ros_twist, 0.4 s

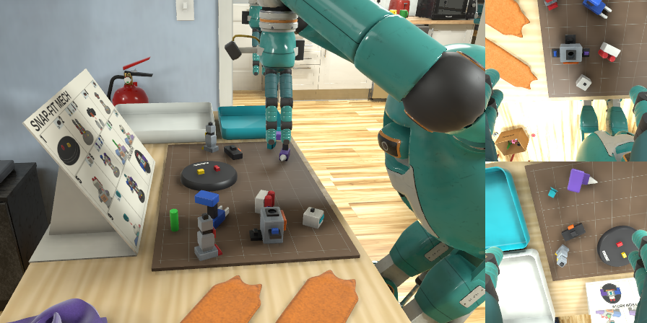R 476 -176 1095, 0 0 -100, 0 100 0, 126, tips 0 -75 146, 12 74 147, -12 74 147. L 475 263 1083, 0 0 -100, 0 -100 0, 126, tips 0 75 145, 12 -74 147, -12 -74 147. Base. Camera 546 931 1302, -2 -91 -41, -100 2 1

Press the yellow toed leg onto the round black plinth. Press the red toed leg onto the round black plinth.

right_twist: {linear: {x: 0.000, y: 0.000, z: 0.000}, angular: {x: 0.00, y: 0.00, z: 0.00}}
right_gripper: {position: 0.126}
right_thumb: {thumb_x: 0.000, thumb_y: 0.000, thumb_z: 0.000}
right_index: {index_x: 0.000, index_y: 0.000, index_z: 0.000}
right_middle: {middle_x: 0.000, middle_y: 0.000, middle_z: 0.000}
left_twist: {linear: {x: 0.000, y: 0.000, z: 0.000}, angular: {x: 0.00, y: 0.00, z: 0.00}}
left_gripper: {position: 0.126}
left_thumb: {thumb_x: 0.000, thumb_y: 0.000, thumb_z: 0.000}
left_index: {index_x: 0.000, index_y: 0.000, index_z: 0.000}
left_middle: {middle_x: 0.000, middle_y: 0.000, middle_z: 0.000}
cmd_vel: {linear: {x: 0.037, y: 0.020}, angular: {z: 0.000}}
